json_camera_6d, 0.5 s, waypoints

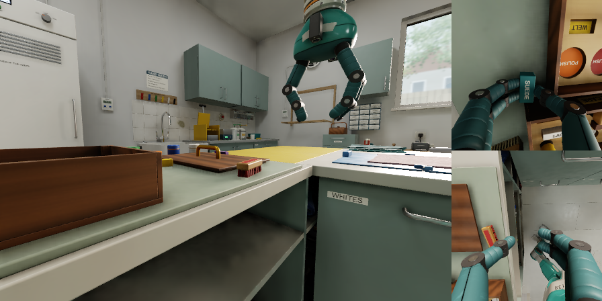R 158 -66 293, 0 100 9, 74 6 -67, 37, tips 0 -28 146, 12 26 146, -12 26 146. L -447 25 145, 10 98 16, 77 -18 61, 20, tips 0 19 145, 12 -18 146, -12 -18 146. Base. Camera 946, 0 -100 -9
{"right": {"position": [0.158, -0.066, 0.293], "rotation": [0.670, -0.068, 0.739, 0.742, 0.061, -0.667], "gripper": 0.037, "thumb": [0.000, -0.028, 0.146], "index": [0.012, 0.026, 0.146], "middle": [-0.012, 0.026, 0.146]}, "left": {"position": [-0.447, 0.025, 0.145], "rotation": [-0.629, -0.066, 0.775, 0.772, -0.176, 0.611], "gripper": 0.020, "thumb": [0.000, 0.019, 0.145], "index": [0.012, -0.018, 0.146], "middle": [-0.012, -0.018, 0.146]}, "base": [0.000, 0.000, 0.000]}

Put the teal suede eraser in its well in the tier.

{"right": {"position": [0.158, -0.067, 0.292], "rotation": [0.670, -0.067, 0.740, 0.743, 0.062, -0.667], "gripper": 0.036, "thumb": [0.000, -0.027, 0.146], "index": [0.012, 0.026, 0.146], "middle": [-0.012, 0.026, 0.146]}, "left": {"position": [-0.437, -0.026, 0.168], "rotation": [-0.732, -0.067, 0.678, 0.676, -0.192, 0.711], "gripper": 0.005, "thumb": [0.000, 0.010, 0.142], "index": [0.012, -0.012, 0.144], "middle": [-0.012, -0.011, 0.144]}, "base": [0.000, 0.000, 0.000]}
